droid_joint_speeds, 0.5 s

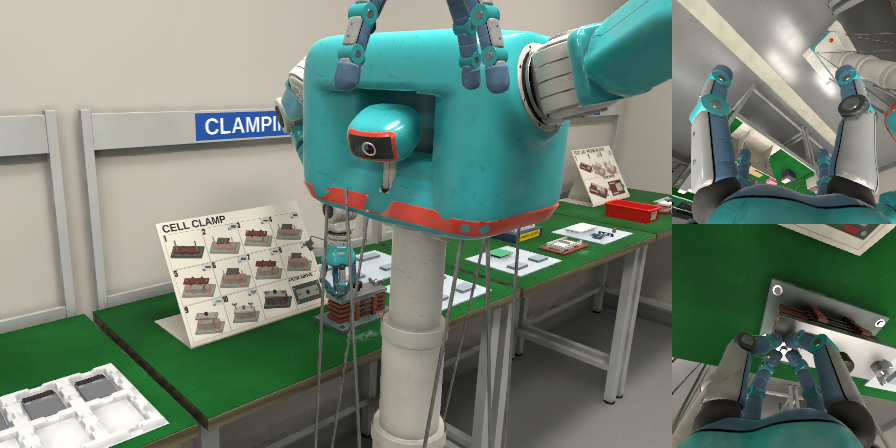R joints -46 68 -63 123 157 46 112, -127 -353 89, 0 0 -100, -87 48 0, 9, tips 0 -12 122, 11 0 122, 0 11 122, -11 0 122. L joints 87 73 -51 96 -73 115 -42, 427 335 614, 0 0 -100, 0 -100 0, 126, tips 0 73 123, 73 0 123, 0 -73 123, -73 0 123. Torso joints 683. Base. Camera 778 636 614, -65 -72 -25, -75 67 2

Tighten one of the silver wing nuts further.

[-0.03, -0.01, 0.04, 0.00, 0.01, -0.01, 0.08, 1.00, 0.000, 0.000, 0.000, 0.000, 0.002, 0.000, 0.000, 0.000, 0.000, 0.000, 0.002, 0.000, 0.00, 0.00, 0.00, 0.00, 0.00, 0.00, 0.00, 0.00, 0.000, 0.000, 0.000, 0.000, 0.000, 0.000, 0.000, 0.000, 0.000, 0.000, 0.000, 0.000, 0.000, 0.000, 0.000, 0.000]
